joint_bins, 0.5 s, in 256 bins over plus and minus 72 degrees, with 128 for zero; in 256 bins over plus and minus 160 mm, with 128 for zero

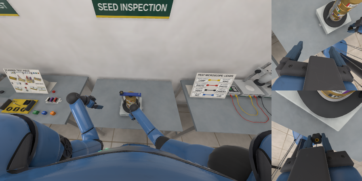R joints -38 10 75 0 -84 -5, 411 37 865, 1 0 -100, 68 -74 1, 34. L joints 33 2 119 25 -111 -60, 441 347 1072, 33 -26 -91, -61 -79 1, 94. Torso joints 840. Base. Camera 103 5 1756, 58 4 -81, 6 -100 0

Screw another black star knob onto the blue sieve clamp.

130 125 147 127 113 90 0 128 128 128 128 128 128 255 128 128 128 128
